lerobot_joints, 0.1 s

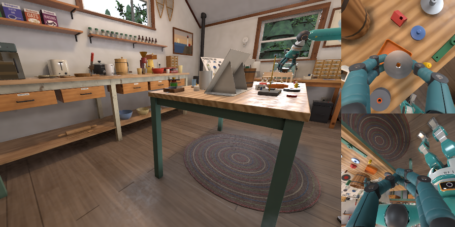R joints 103 53 -44 90 -64 95 31, 482 -47 1063, -20 50 -84, -82 -56 -13, 0, tips 0 -4 145, 12 3 146, -12 3 146. L joints 124 -1 106 109 -72 -78 28, 538 444 929, 38 17 -91, 39 -92 0, 45, tips 0 32 146, 12 -29 146, -12 -30 146. Torso joints 407. Base. Camera -853 959 936, 91 28 -29, 29 -96 -2
{"right_j1.pos": 103.1, "right_j2.pos": 53.4, "right_j3.pos": -43.6, "right_j4.pos": 90.2, "right_j5.pos": -64.2, "right_j6.pos": 95.2, "right_j7.pos": 30.5, "right_grip.pos": 0, "right_thumb_x.pos": 0.0, "right_thumb_y.pos": -3.5, "right_thumb_z.pos": 144.7, "right_index_x.pos": 11.5, "right_index_y.pos": 3.4, "right_index_z.pos": 146.4, "right_middle_x.pos": -11.5, "right_middle_y.pos": 3.3, "right_middle_z.pos": 146.5, "left_j1.pos": 123.5, "left_j2.pos": -0.9, "left_j3.pos": 105.9, "left_j4.pos": 109.1, "left_j5.pos": -72.3, "left_j6.pos": -78.2, "left_j7.pos": 28.3, "left_grip.pos": 36, "left_thumb_x.pos": 0.0, "left_thumb_y.pos": 32.3, "left_thumb_z.pos": 145.6, "left_index_x.pos": 11.5, "left_index_y.pos": -29.3, "left_index_z.pos": 146.5, "left_middle_x.pos": -11.5, "left_middle_y.pos": -30.3, "left_middle_z.pos": 146.3, "t1.pos": 407.5, "forward.pos": 0.0, "left.pos": 0.0, "turn_left.pos": 0.0}

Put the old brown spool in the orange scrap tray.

{"right_j1.pos": 102.9, "right_j2.pos": 53.3, "right_j3.pos": -43.7, "right_j4.pos": 90.2, "right_j5.pos": -64.3, "right_j6.pos": 95.2, "right_j7.pos": 30.4, "right_grip.pos": 0, "right_thumb_x.pos": 0.0, "right_thumb_y.pos": -0.6, "right_thumb_z.pos": 143.5, "right_index_x.pos": 11.5, "right_index_y.pos": 0.8, "right_index_z.pos": 145.1, "right_middle_x.pos": -11.5, "right_middle_y.pos": 1.1, "right_middle_z.pos": 145.5, "left_j1.pos": 119.4, "left_j2.pos": 0.8, "left_j3.pos": 108.1, "left_j4.pos": 104.3, "left_j5.pos": -72.5, "left_j6.pos": -76.8, "left_j7.pos": 31.2, "left_grip.pos": 24, "left_thumb_x.pos": 0.0, "left_thumb_y.pos": 20.0, "left_thumb_z.pos": 143.2, "left_index_x.pos": 11.5, "left_index_y.pos": -21.0, "left_index_z.pos": 144.4, "left_middle_x.pos": -11.5, "left_middle_y.pos": -18.7, "left_middle_z.pos": 143.5, "t1.pos": 408.1, "forward.pos": -0.1, "left.pos": 0.1, "turn_left.pos": 0.0}
